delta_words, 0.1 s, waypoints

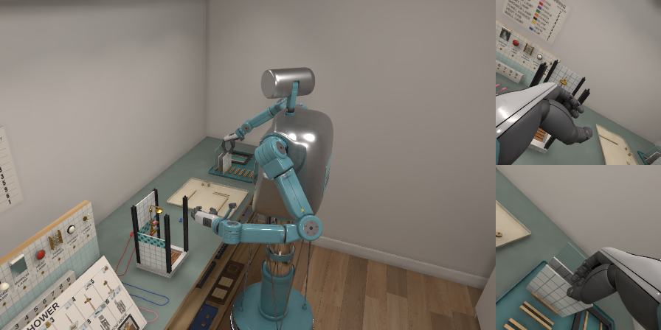R -72 983 2094, -7 100 2, -94 -8 33, 12, tips 15 34 125, 21 60 125, 4 60 125. L -123 844 1228, -4 26 97, 100 0 4, 31, tips 15 -23 125, 21 -70 125, 4 -70 125. Base. Camera 1125, 3 46 89, 100 -6 0

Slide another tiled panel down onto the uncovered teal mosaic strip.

R left 2 down 6 near 1 cw 1 close 1t500500500i500500500m500499500 L right 1 tipaway 0 close 1t500500500m500500500 B500499500
